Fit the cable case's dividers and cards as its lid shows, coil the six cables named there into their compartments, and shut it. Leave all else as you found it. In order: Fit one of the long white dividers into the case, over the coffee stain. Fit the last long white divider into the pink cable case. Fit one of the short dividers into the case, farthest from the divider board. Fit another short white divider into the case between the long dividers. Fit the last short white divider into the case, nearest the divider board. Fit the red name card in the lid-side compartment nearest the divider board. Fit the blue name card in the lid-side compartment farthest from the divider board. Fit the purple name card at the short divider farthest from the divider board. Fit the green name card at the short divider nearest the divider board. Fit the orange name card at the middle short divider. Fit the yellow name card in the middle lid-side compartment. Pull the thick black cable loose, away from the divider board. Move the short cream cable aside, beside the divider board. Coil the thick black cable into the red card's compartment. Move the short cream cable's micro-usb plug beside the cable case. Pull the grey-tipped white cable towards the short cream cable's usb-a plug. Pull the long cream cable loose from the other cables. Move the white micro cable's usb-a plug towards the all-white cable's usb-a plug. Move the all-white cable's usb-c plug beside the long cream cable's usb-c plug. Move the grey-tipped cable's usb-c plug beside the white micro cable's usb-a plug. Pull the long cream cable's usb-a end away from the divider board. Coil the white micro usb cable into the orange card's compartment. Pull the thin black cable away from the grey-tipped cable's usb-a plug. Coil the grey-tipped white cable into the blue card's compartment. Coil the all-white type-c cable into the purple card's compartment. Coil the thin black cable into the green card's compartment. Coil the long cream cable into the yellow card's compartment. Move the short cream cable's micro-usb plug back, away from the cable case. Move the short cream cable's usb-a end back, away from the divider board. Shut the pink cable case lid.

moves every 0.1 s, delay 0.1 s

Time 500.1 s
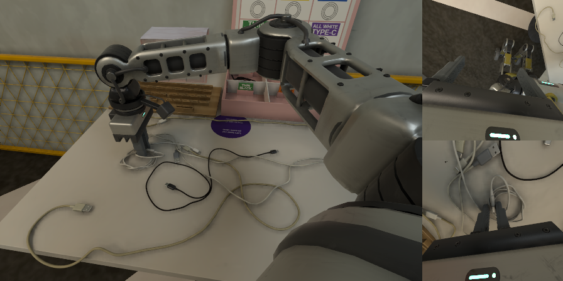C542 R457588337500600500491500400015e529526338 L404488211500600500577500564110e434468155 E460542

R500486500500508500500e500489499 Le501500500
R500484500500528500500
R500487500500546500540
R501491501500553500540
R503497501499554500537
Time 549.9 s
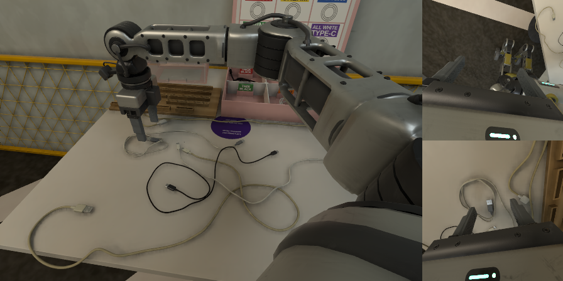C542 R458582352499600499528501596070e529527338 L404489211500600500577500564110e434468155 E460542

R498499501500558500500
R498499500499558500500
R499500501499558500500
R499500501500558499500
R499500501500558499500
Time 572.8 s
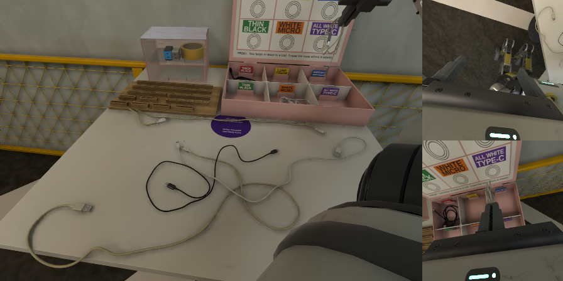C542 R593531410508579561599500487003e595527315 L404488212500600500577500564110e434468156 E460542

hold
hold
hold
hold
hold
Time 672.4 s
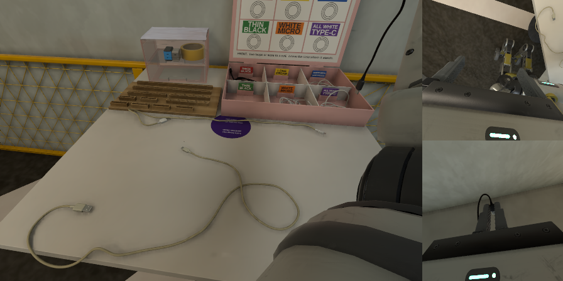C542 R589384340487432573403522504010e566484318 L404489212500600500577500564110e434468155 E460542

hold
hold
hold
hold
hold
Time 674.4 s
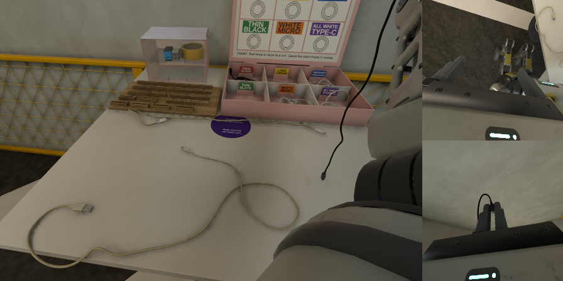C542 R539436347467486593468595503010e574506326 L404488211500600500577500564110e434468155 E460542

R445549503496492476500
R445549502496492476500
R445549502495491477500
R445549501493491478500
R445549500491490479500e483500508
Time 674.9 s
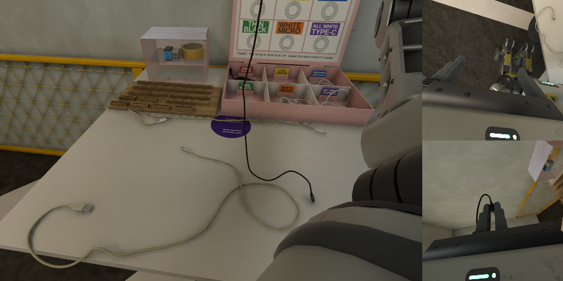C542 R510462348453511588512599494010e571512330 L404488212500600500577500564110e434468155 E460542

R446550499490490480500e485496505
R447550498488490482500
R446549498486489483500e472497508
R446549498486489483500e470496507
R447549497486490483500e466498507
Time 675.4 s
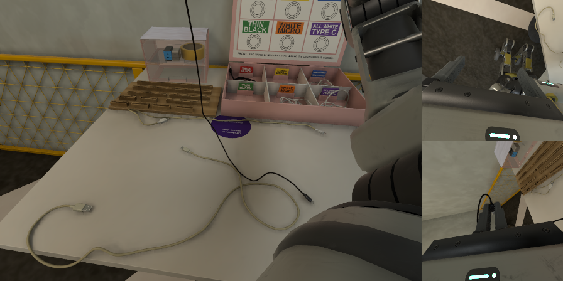C542 R481489347447546572547586480010e560511334 L404488212500600500577500564110e434468155 E460542

R448549497486491484500
R448550497486491485500
R449550497486493486500
R450549498487496488500
R451549498488498490500
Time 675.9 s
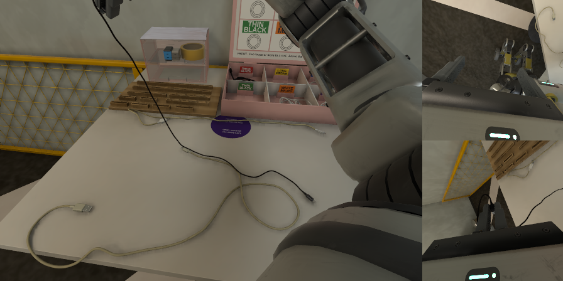C542 R454516346456576548572562469010e538513337 L404488212500600500577500564110e434468155 E460542

R451550498488500492500
R451550498488501493500
R452550499488501493500
R453551499489502493500
R456553500489502494500
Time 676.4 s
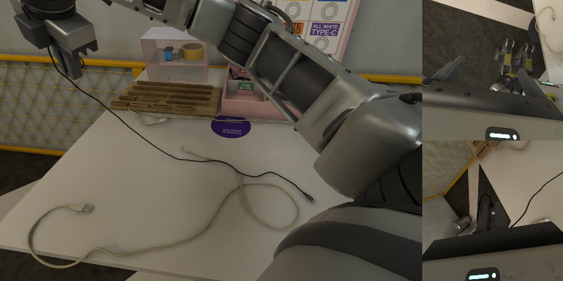C542 R428543345469591529581541457010e514520334 L404488212500600500577500564110e434468155 E460542

R462557500491501495500
R470561502492501496500
R479563503494500497500
R486561503496500498500
R491548503498500499500
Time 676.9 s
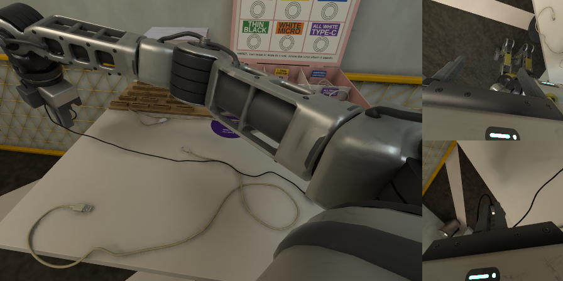C542 R412575345478597515583526451010e494531323 L404488212500600500577500564110e434468155 E460542

R494532503498500499500
R497515502
hold
hold
hold
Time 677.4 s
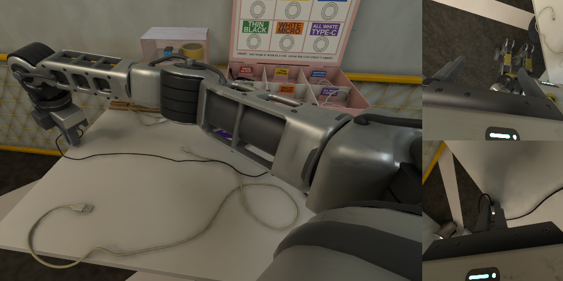C542 R409586346480597513584524451010e490537319 L404488212500600500577500564110e434468155 E460542

R501500500
hold
hold
hold
hold
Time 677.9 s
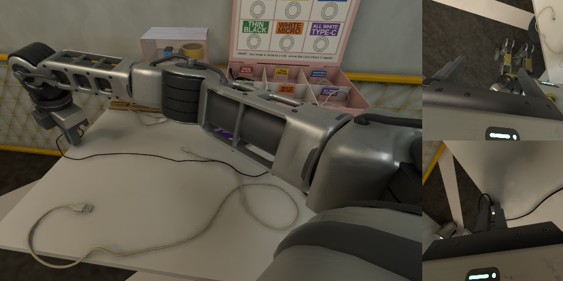C542 R410586346480597513583524450010e490537320 L404488212500600500577500564110e434468155 E460542

hold
hold
hold
hold
hold
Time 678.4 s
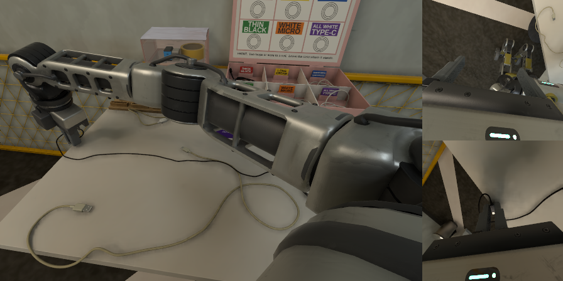C542 R410586346480597513583524450010e490537320 L404488212500600500577500564110e434468155 E460542

hold
hold
hold
hold
hold
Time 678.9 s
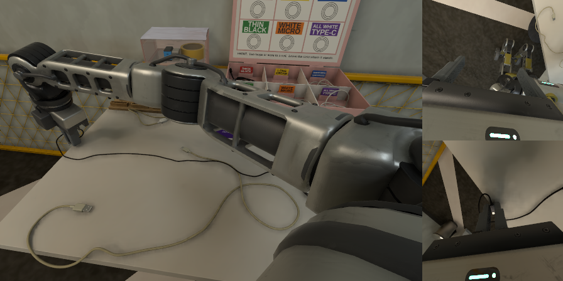C542 R410586346480597513583524451010e490537320 L404488212500600500577500564110e434468155 E460542

hold
hold
hold
hold
hold
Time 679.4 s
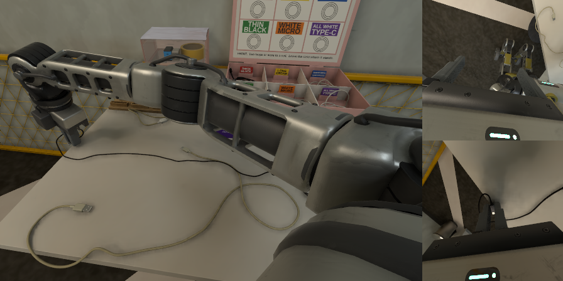C542 R410586346480597513583524451010e490537320 L404488212500600500577500564110e434468155 E460542

hold
hold
hold
hold
hold
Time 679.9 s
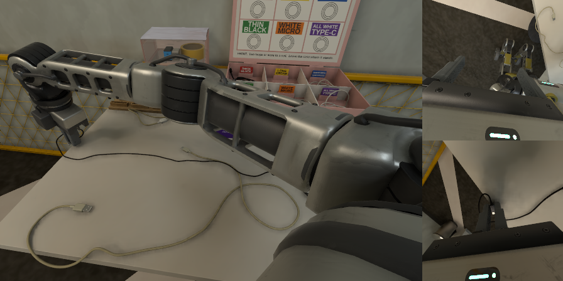C542 R410586346480597513583524451010e490537320 L404488212500600500577500564110e434468155 E460542

hold
hold
hold
hold
hold
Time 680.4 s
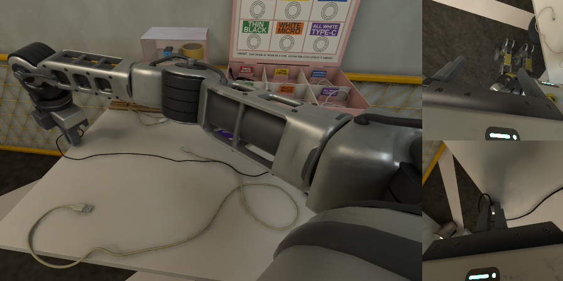C542 R410586346480597513583524451010e490537320 L404488212500600500577500564110e434468155 E460542

hold
hold
hold
R511499503497508497500
R523499505493518494500
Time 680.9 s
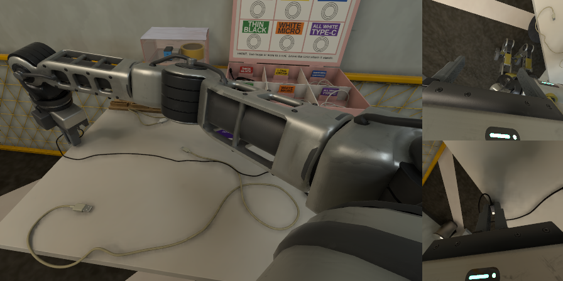C542 R410586346480597512583523450010e490537320 L404488212500600500577500564110e434468155 E460542

R531499502490529492500
R533501494489536490500
R527503485490538491500
R518505479493537494500
R509505478497531497500
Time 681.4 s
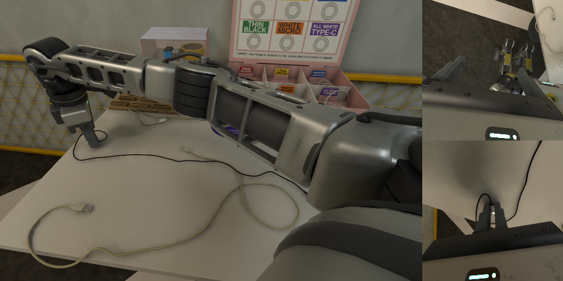C542 R424587343498600502543502410010e495537323 L404488212500600500577500564110e434468155 E460542

R503504483499523499500
R500503490499512500500
hold
hold
hold
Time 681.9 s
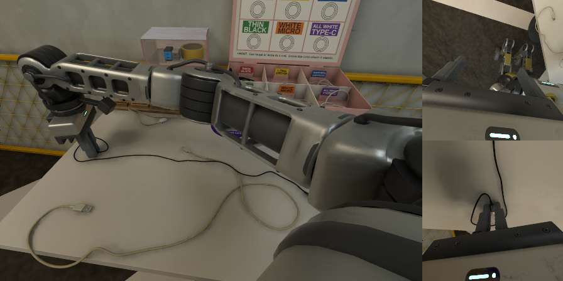C542 R426588337500600500516500401010e497541324 L404488212500600500577500564110e434468155 E460542

R500500500500500500510
R500500500500500500509
hold
hold
R500496500
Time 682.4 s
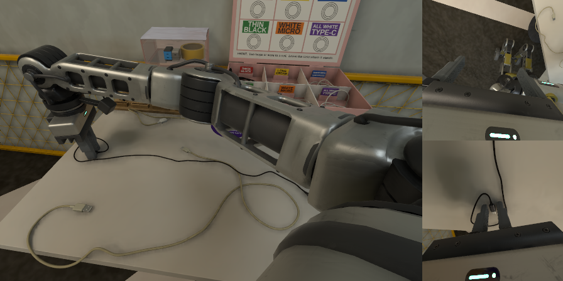C542 R426588337500600500516500401019e497541324 L404488212500600500577500564110e434468155 E460542

R500490500
R500485500500488500500
R500484500501465500500
R500488500501449500540
R499494499500443500540
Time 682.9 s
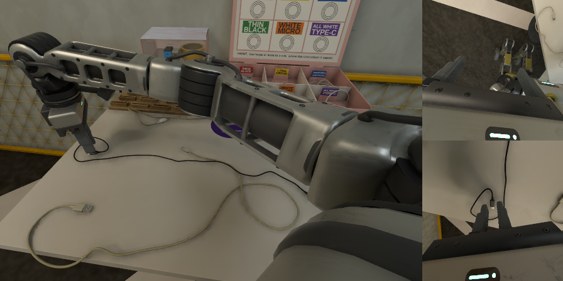C542 R426582337500600500547500412022e496538324 L404488212500600500577500564110e434468155 E460542

R499499499500443500533
R498500499500443500500
R498499500500442500500
R498499499500442500500
R499500499500443500500
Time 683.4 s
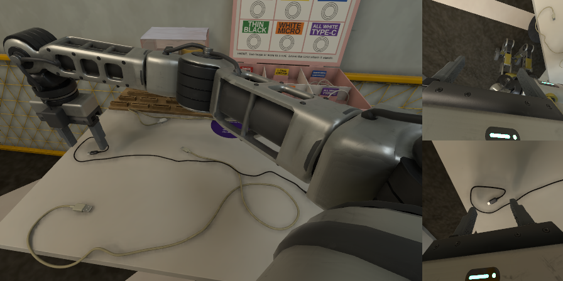C542 R425581336500600500600500497070e496535324 L404488212500600500577500564110e434468155 E460542

R499500499500443500500
R498500499500443500500
R498500499500442500500
R499500500500442500500
R499499500500443501500
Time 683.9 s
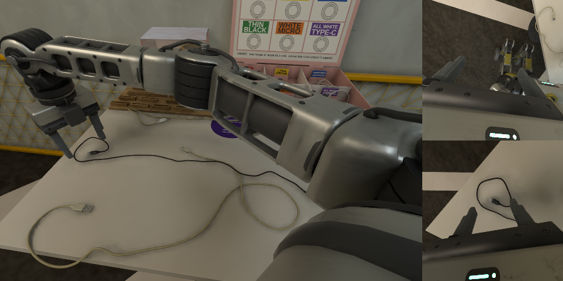C542 R424581336500600500553500585070e495533324 L404488212500600500577500564110e434468155 E460542

R498500499500443501500
R499500499500443500500
R499500499501443500500
R499500500500442500500
R499500500500442500500
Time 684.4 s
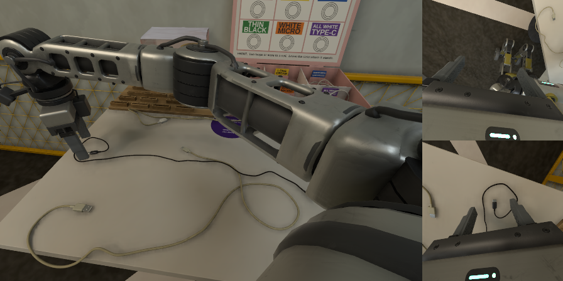C542 R424581335500600500453500588070e495532324 L404488212500600500577500564110e434468155 E460542

R498499499500443500500
R498499499500443500500
R498500499500443500500
R499500499500442500500
R499500499500442500500
